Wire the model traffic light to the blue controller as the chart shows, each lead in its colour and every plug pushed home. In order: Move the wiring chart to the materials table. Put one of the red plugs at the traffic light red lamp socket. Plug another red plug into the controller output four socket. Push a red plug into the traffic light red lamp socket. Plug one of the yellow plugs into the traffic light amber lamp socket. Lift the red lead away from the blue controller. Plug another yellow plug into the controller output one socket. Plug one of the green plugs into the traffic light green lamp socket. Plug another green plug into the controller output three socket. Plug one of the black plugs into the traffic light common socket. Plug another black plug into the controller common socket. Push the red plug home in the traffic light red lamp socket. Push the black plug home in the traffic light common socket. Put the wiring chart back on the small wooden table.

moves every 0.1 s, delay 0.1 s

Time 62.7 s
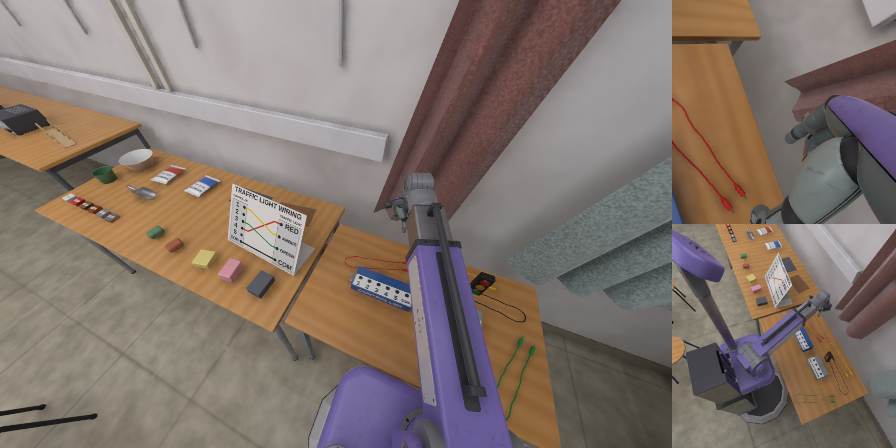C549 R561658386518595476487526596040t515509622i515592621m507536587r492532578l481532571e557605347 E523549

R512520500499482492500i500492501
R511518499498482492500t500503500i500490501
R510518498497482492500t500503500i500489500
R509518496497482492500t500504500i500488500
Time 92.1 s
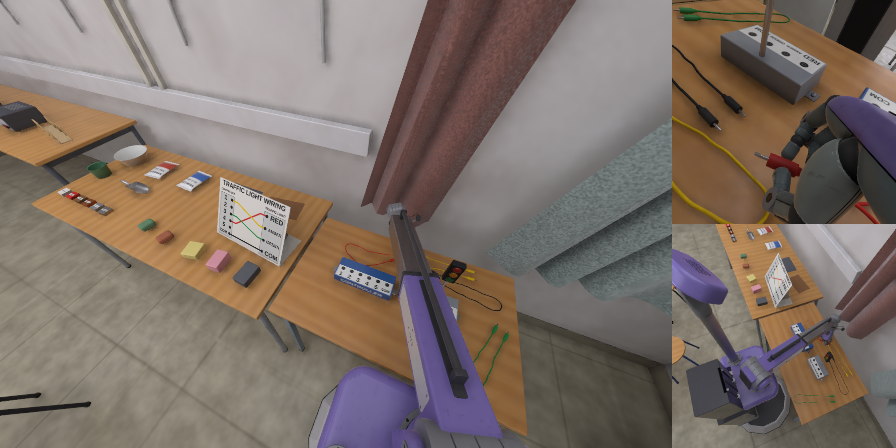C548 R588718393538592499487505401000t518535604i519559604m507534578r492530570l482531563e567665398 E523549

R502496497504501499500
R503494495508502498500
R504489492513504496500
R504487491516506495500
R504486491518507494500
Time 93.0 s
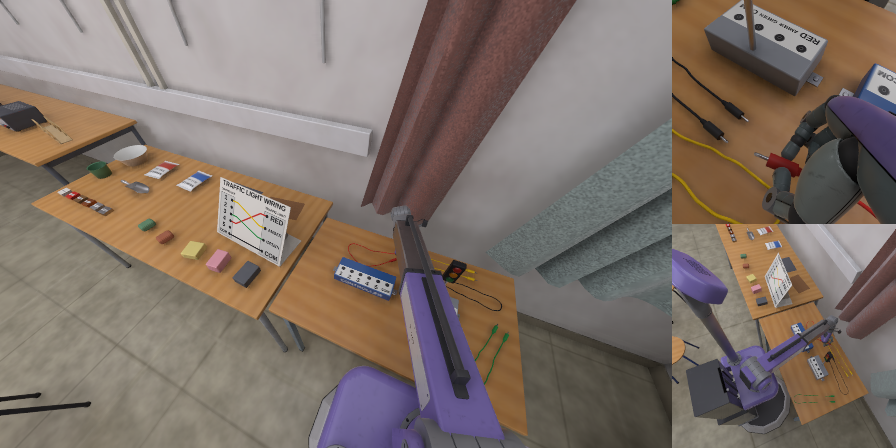C548 R591712390550584523476538411000t518535604i519559604m507534578r492530570l482531563e567654380 E523549

R500494493517511495500t500501499i500497498
R499494494517511495500
R498494495516511495500l501500501
R497493495516512495500
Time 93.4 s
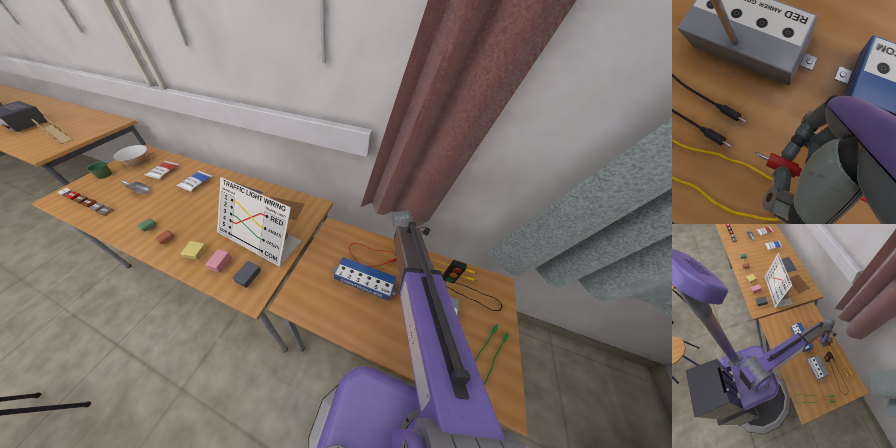C548 R591709388560573532468559426000t518535604i519559604m507534578r492530570l483531562e565651370 E523549

R496492495516512495500
R496492495516513496500
R496492495516513496500
R496492494515514497500
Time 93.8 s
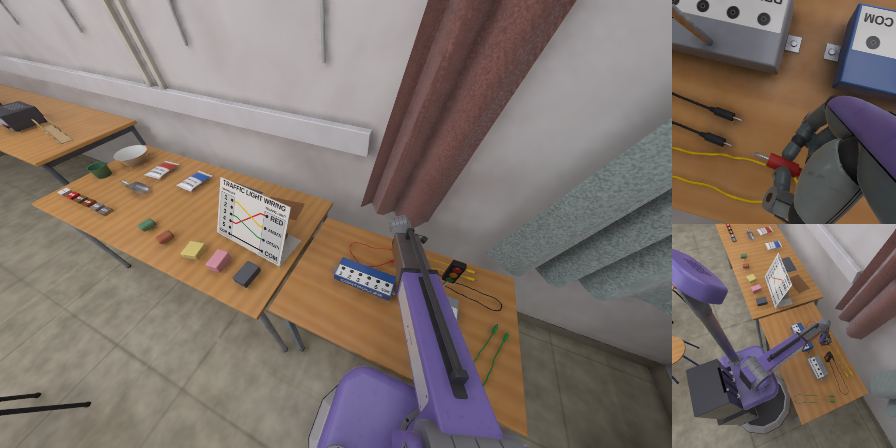C548 R590706387570561536462575446000t518535604i519559604m507534578r492530570l483531563e561649362 E523549

R497493493514515497500
R497494492513516497500
R498494491512516497500
R498495490512516497500
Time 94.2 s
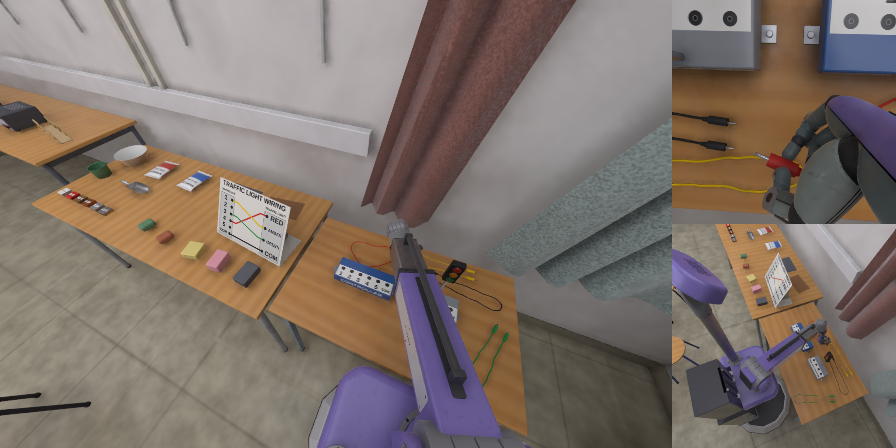C548 R589704385580552531457585470000t518535604i519559604m507534578r492530570l483531563e558648356 E523549

R499496490512516497500
R499497490512516497500
R499497491512516497500t500502499i501496498m500500499r500500498l501500500
R499497491513516497500m500499498r500500497l501500499
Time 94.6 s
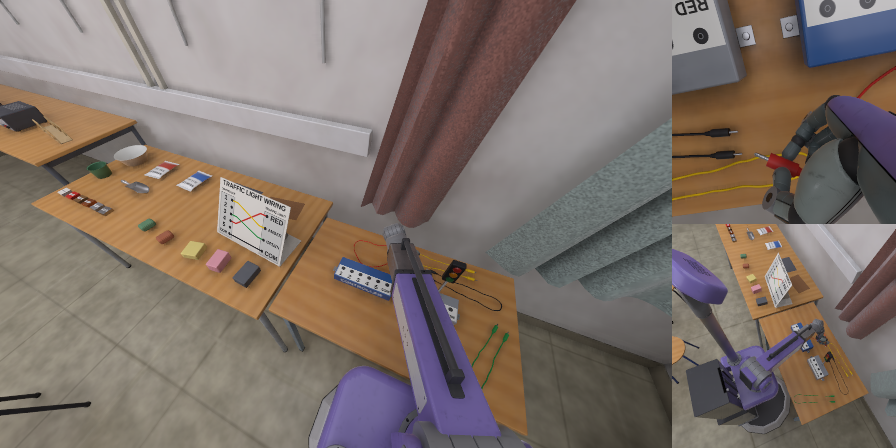C548 R588702381587544521457590493000t518535604i519559604m507534578r492530570l483531563e555648351 E523549

R499498491513516497500m500499497r500499496l501500498
R500498491513516497500t500501499i500497498m500500499r499500498l501500500
R500499491513516496500i500496498
R500499491514515496500i500497499
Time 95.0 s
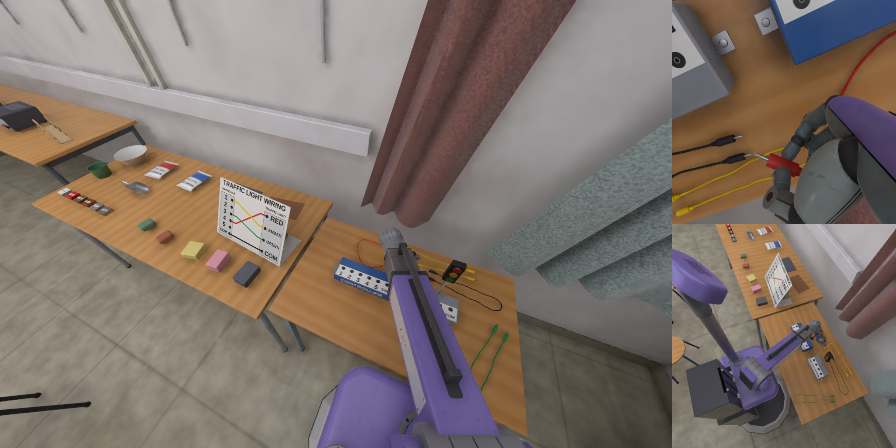C548 R588701377592538508462591518000t518536604i519559604m507533575r492529568l483531561e552649348 E523549

R499500491514515496500
R500499491514515497500i501496498r500500499
R500500491514514497500t500502498i501495497m500500499r500500498l501501500
R500500490515514497500t500503498m500499498r500500497l501500499
